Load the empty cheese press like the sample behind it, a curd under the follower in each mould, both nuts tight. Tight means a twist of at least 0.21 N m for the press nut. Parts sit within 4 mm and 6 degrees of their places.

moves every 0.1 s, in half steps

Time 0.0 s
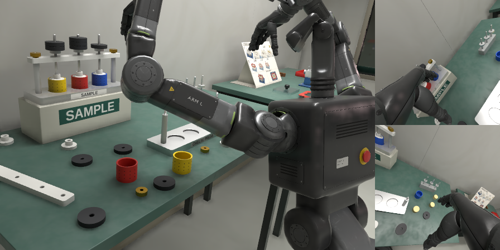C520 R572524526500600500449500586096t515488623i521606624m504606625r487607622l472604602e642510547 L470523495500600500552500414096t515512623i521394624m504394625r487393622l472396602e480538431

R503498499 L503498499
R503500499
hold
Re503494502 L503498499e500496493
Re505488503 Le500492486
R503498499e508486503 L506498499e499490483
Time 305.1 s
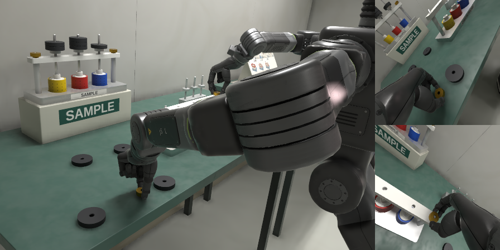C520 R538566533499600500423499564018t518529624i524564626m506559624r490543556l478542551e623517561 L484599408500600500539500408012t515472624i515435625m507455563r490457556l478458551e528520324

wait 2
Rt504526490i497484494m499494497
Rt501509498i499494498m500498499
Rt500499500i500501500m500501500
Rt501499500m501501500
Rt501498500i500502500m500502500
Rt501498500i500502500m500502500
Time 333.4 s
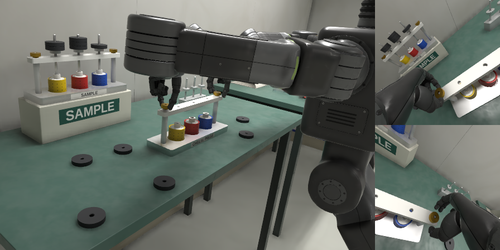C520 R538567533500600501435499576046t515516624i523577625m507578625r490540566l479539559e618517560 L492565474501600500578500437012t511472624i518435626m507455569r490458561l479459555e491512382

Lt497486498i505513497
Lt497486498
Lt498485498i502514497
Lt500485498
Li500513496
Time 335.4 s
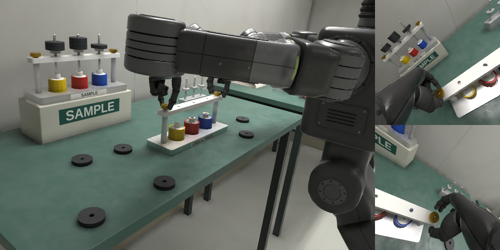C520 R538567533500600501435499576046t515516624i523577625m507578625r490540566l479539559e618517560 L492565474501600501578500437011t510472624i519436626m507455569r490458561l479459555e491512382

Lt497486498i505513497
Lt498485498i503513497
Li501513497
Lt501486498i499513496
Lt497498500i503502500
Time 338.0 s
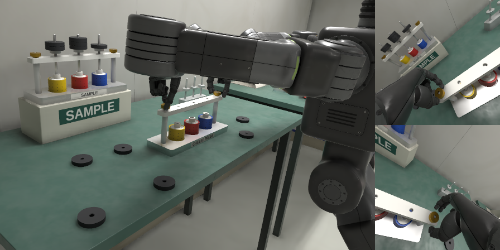C520 R538567533500600501435499576046t515516624i523577625m507577625r490540566l479539559e618518560 L492565474501600500578500437004t499467624i529440626m507455569r490458561l479459555e491512382

Lt499503500i501497500
Lt505507500i495494500
Lt512508500i489492500
Lt515507500i486493500
Lt512502499i490498499
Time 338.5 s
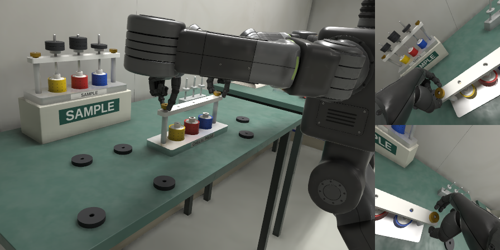C520 R538567533500600501435499576046t515516624i523577625m507578625r490540566l479539559e618517560 L492565474501600500578500437016t508475624i521432626m507455569r490458561l479459555e491512382

Lt506496499i495505499
Lt502490498i499511498
Lt501488498i500513498
Lt499489498i502512497
Lt498489498
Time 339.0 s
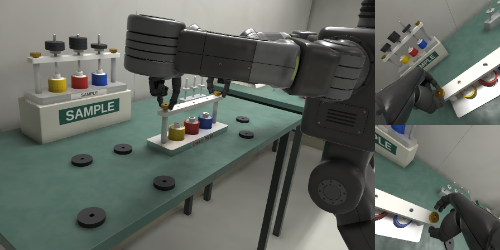C520 R538567533500600501435499576046t515516624i523577625m507578625r490540566l479539559e618517560 L492565474501600501578500437013t514473624i515435626m507455569r490458561l479459555e491512382

Lt497488498i504511497
Lt497488498i505512497
Lt496487498i505512497
Lt497486498i504513497
Lt498485498i502514497
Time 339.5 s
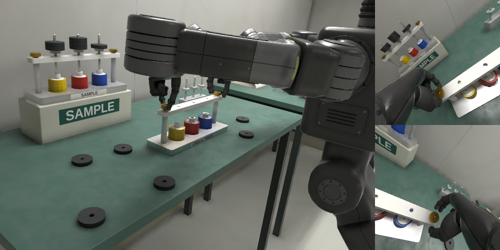C520 R538567533500600501435499576046t515516624i523577625m507578625r490540566l479539559e618517560 L492565474501600500578500437009t506470624i523437626m507455569r490458561l479459555e491512382

Lt500485498i501514497
hold
Lt497498499i503502499
Lt495501500i504499499
Lt496502500i503497499
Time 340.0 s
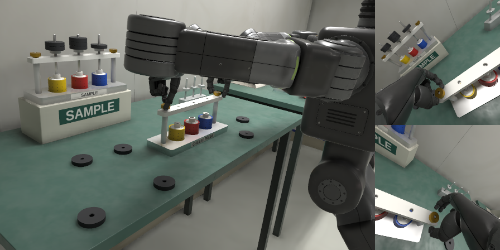C520 R538567533500600501435499576046t515516624i523577625m507577625r490540566l479539559e618518560 L492565474501600500578500437004t499467624i530440626m507455569r490458561l479459555e491512382

Lt502505500i498495500
Lt510508500i492492500
Lt515508500i487493500
Lt514505500i488496500
Lt508498499i492502500
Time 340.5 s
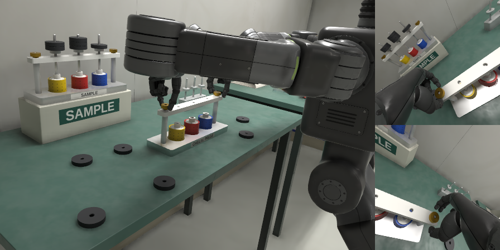C520 R538567533500600501435499576046t515516624i523577625m507578625r490540566l479539559e618517560 L492565474501600500578500437017t509475624i521432625m507455569r490458561l479459555e491512382

Lt503492499i497509499
Lt501488498i500513498
Lt499489498i502512498
hold
Lt497489498i503511497
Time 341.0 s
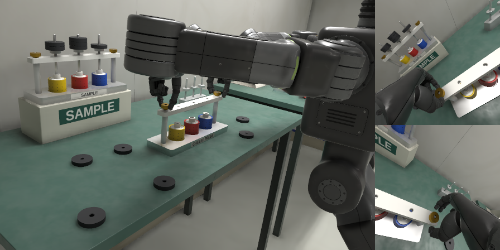C520 R538567533500600501435499576046t515516624i523577625m507577625r490540566l479539559e618517560 L492565474501600501578500437013t513473624i516435626m507455569r490458561l479459555e491512382

Lt497488498i504512497
Lt496487498i505512497
Lt497486498i505513497
Lt498485498i504513497
Lt499485498i501514497
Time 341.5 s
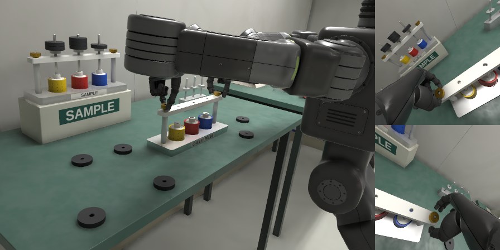C520 R538567533500600501435499576046t515516624i523577625m507578625r490540566l479539559e618517560 L492565474501600500578500437008t505469625i525438626m507455569r490458561l479459555e491512382

Li500513496
Lt497497499i502503499
Lt496500500i504499500
Lt496502500i504498500
Lt500504500i501496500
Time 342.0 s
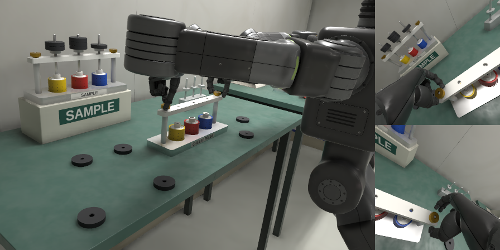C520 R538567533500600501435499576046t515516624i523577625m507578625r490540566l479539559e618518560 L492565474501600500578500437005t498468624i531440626m507455569r490458561l479459555e491512382

Lt507507500i494493500
Lt513508500i488492500
L503498499t515506500i486494500
Lt510501499i490499499
Lt505494499i495506499
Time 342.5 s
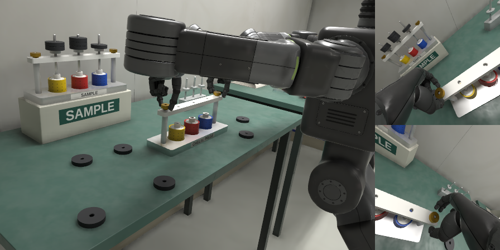C520 R538567533500600501435499576046t515516624i523577625m507577625r490540566l479539559e618517560 L492565474501600500578500437017t513475624i517431626m507455569r490458561l479459555e491512382

Lt502489498i500512498
Lt501488498i501513498
Lt499489498i502512498
Lt498489498i503512497
Lt497488498i504512497
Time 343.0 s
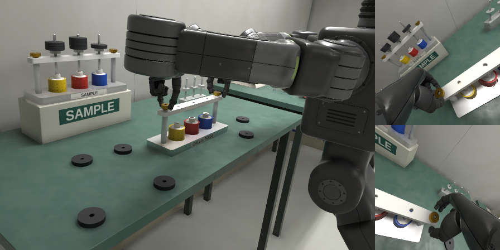C520 R538567533500600501435499576046t515516624i523577625m507578625r490540566l479539559e618517560 L492565474501600501578500437013t513473624i517435626m507455569r490458561l479459555e491512382

Lt496487497i504512496
Lt496486497i504513496
Lt497485498i504513497
Lt498485498i503514497
Lt500485498
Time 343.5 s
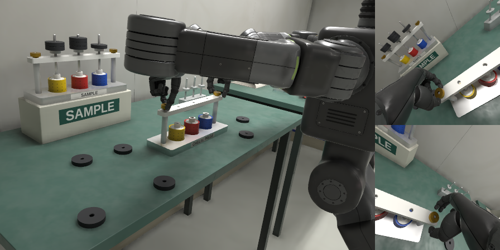C520 R538567533500600501435499576046t515516624i523577625m507577625r490540566l479539559e618517560 L492565474501600500578500437007t504469624i525438626m507455569r490458561l479459555e491512382

Li499513496
Lt496499500i503501500
Lt495501500i505499500
Lt497503500i503497500
Lt503506500i497494500
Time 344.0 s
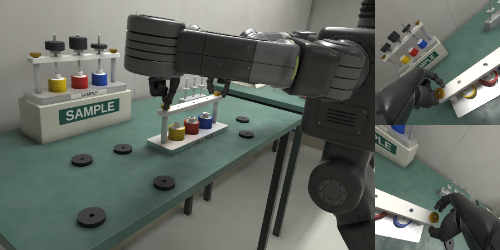C520 R538567533500600501435499576046t515516624i523577625m507577625r490540566l479539559e618518560 L492565474501600500578500437006t497468624i531440626m507455569r490458561l479459555e491512382

Lt511508500i490492500
Lt515507500i486493500
Lt513503500i489497500
Lt508497499i494504499
Lt503491498i498510498
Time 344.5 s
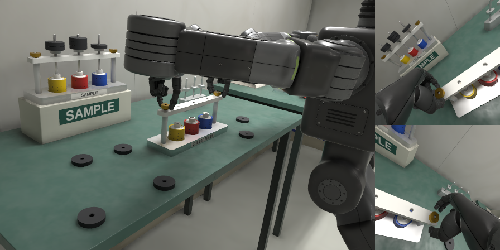C520 R538567533500600501435499576046t515516624i523577625m507577625r490540566l479539559e618517560 L492565474501600500578500437016t514475624i516432626m507455569r490458561l479459555e491512382

Lt501487498i500513498
Lt498489498i501512498
Lt498489498i503511497
Lt498488498i504511497
Lt497488497i504512496
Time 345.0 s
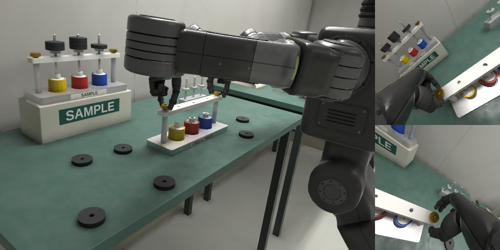C520 R538567533500600501435499576046t515516624i523577625m507577625r490540566l479539559e618517560 L492565474501600500578500437012t512472624i517435626m507455569r490458561l479459555e491512382

Lt496487498i504512497
Lt496486498i504513497
Lt498485498i504514497
Lt499485498i502514497
hold
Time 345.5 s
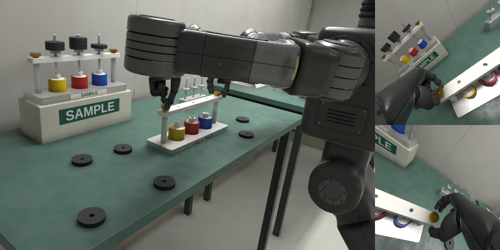C520 R538567533500600501435499576046t515516624i523577625m507577625r490540566l479539559e618517560 L492565474501600500578500437005t502467624i527440626m507455569r490458561l479459555e491512382

Lt497497500i502502500
Lt496501500i504499500
Lt497502500i504498499
Lt501505500i500496499
Lt508507500i493493500
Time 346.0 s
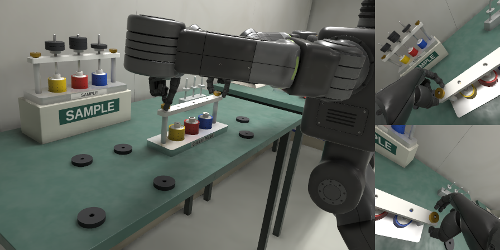C520 R538567533500600501435499576046t515516624i523577625m507578625r490540566l479539559e618517560 L492565474501600500578500437007t498469624i531439625m507455569r490458561l479459555e491512382

Lt514508500i487492500
Lt514506500i486494500
Lt509500499i491501499
Lt504493499i497508499
Lt502488498i501513498
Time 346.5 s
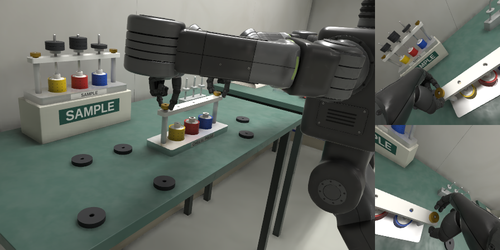C520 R538567533500600501435499576046t515516624i523577625m507578625r490540566l479539559e618517560 L492565474501600500578500437015t514474624i515433625m507455569r490458561l479459555e491512382

Lt499488498i502512498
hold
Lt498489497i503512497
Lt497488497i504512497
Lt496487498i504512497
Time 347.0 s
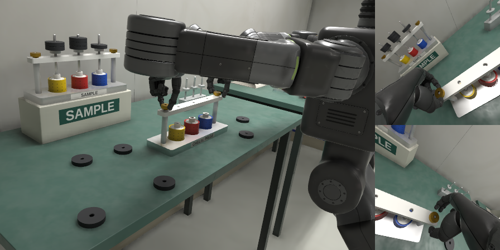C520 R538567533500600501435499576046t515516624i523577625m507577625r490540566l479539559e618517560 L492565474501600501578500437012t510472624i519435626m507455569r490458561l479459555e491512382

Lt497487498i504513497
Lt498486498i504513497
Lt499485498i502514497
Li500513496
Lt497496500i503503500
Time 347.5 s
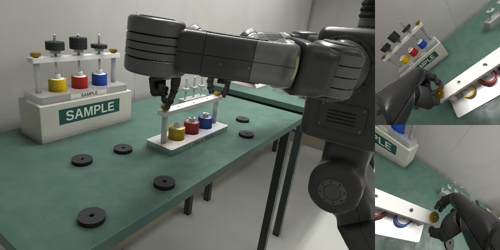C520 R538567533500600501435499576046t515516624i523577625m507577625r490540566l479539559e618517560 L492565474501600500578500437005t501467624i527440626m507455569r490458561l479459555e491512382

Lt496499500i504500500
Lt495501500i504498500
Lt499503500i501497500
Lt505506500i495494500
Lt512508500i489492500
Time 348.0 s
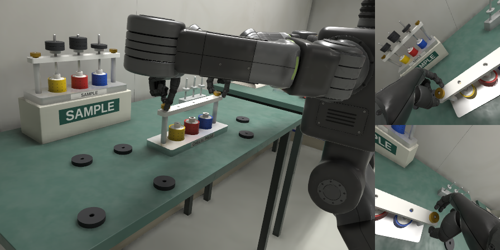C520 R538567533500600501435499576046t515516624i523577625m507578625r490540566l479539559e618518560 L492565474501600500578500437010t501471625i528436626m507455569r490458561l479459555e491512382

Lt515507499i486493499
Lt512503499i490498499
Lt506496499i495505499
Lt502490499i499511499
Lt501487498i500513498
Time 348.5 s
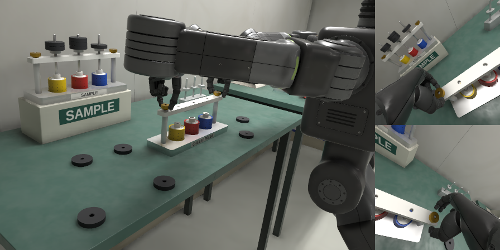C520 R538567533500600501435499576046t515516624i523577625m507578625r490540566l479539559e618517560 L492565474501600500578500437013t514473624i515434626m507455569r490458561l479459555e491512382

Lt499489498i502512498
L501500498t498489498
L501500498t497488498i504512497
Lt497487497i505512496
Lt497487497
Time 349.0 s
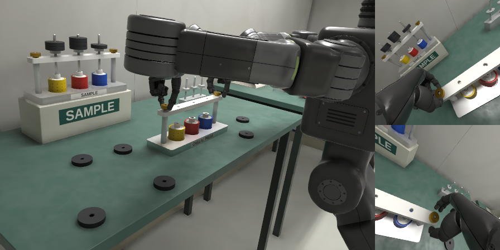C520 R538567533500600501435499576046t515516624i523577625m507577625r490540566l479539559e618517560 L492565474501600501578500437011t509472624i520436626m507455569r490458561l479459555e491512382

Lt497486498i504513497
Lt498485498i503513497
Lt500485498i502514497
Lt501486498
Lt497498500i503501500
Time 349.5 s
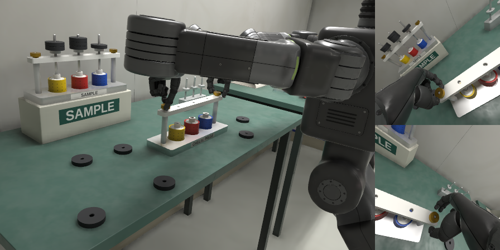C520 R538567533500600501435499576046t515516624i523577625m507578625r490540566l479539559e618518560 L492565474501600500578500437003t501466624i529441626m507455569r490458561l479459555e491512382

Lt496501500i504498500
Lt497503500i503497500
Lt502506500i498494500
Lt509508500i491493500
Lt514508500i486493500
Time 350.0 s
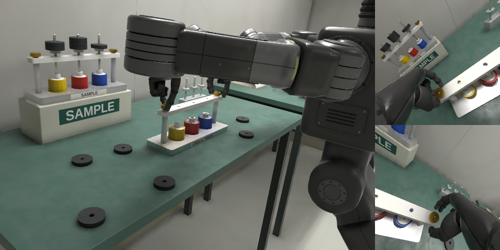C520 R538567533500600501435499576046t515516624i523577625m507578625r490540566l479539559e618517560 L492565474501600500578500437013t504473624i525434626m507455569r490458561l479459555e491512382

Lt513504500i487497500
Lt509499499i493502499
Lt504492499i498509499
Lt502488498i501512498
Lt498489498i501512497
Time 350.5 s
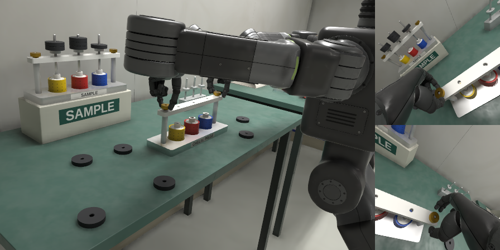C520 R538567533500600501435499576046t515516624i523577625m507577625r490540566l479539559e618517560 L492565474501600500578500437013t514473624i516435626m507455569r490458561l479459555e491512382

Lt498489498i502511497
Lt497489498i503511497
Lt497488498i504512497
Lt497487498i505512497
Lt497486498i505513497
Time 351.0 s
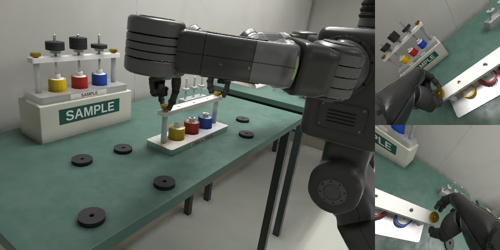C520 R538567533500600501435499576046t515516624i523577625m507577625r490540566l479539559e618517560 L492565474501600500578500437011t508471625i521436626m507455569r490458561l479459555e491512382

Lt497486498i503514497
Lt499485498i501514497
Li500513497
Lt497497499i503503499
Lt496500500i504499500
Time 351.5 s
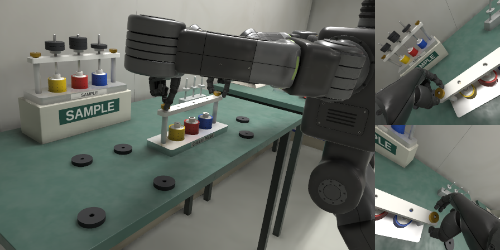C520 R538567533500600501435499576046t515516624i523577625m507578625r490540566l479539559e618518560 L492565474501600500578500437004t500467624i529441626m507455569r490458561l479459555e491512382

Lt496501500i504498500
Lt500504500i500496500
Lt506507500i494493500
Lt513508500i488492500
Lt514507500i486494500
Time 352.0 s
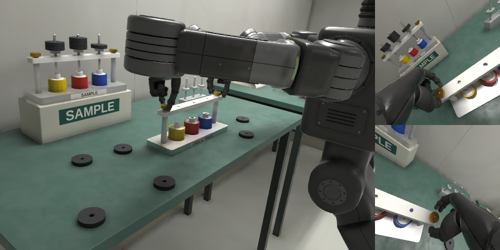C520 R538567533500600501435499576046t515516624i523577625m507577625r490540566l479539559e618518560 L492565474501600500578500437016t507474624i522432626m507455569r490458561l479459555e491512382

Lt510501499i490499499
Lt506494499i496506499
Lt503488498i500512498
Lt502488498i501512498
Lt499489498i502512497
Lt498489498i503512497
